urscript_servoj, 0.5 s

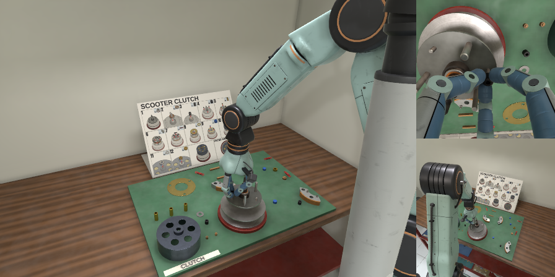R joints -18 14 121 -4 37 -36, 374 123 123, 2 1 -100, 56 83 2, 7, tips 0 -9 146, 11 7 146, -12 6 146. Torso joints 280. Base. Camera -172 471 654, 79 -38 -48, -42 -91 1
servoj([-0.3087, 0.2356, 2.1117, -0.0649, 0.6482, -0.6237])
rq_move(242)
set_thumb([0.000, -0.009, 0.146])
set_index([0.011, 0.007, 0.146])
set_middle([-0.012, 0.006, 0.146])
set_torso([0.280])
set_base([0.000, 0.000, 0.0000])

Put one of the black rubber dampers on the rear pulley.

servoj([-0.3062, 0.2610, 2.1204, -0.0672, 0.6144, -0.6231])
rq_move(255)
set_thumb([0.000, -0.007, 0.145])
set_index([0.008, 0.006, 0.144])
set_middle([-0.008, 0.005, 0.144])
set_base([0.000, 0.000, 0.0001])
